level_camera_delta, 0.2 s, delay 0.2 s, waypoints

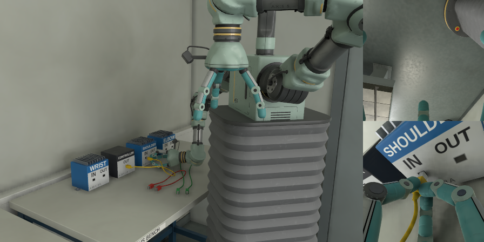R -144 581 1684, -96 13 26, 22 90 37, 4, tips 0 -13 146, 1 1 141, -10 10 145. L 98 143 751, 0 100 0, -19 0 98, 142, tips 0 82 147, 71 -41 147, -71 -41 147. Base. Camera 627, 0 22 98, 100 -1 0

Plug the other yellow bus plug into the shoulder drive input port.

R494499504500500500512t500522486i483489485m526480478 L500500499500500500500 B500500500
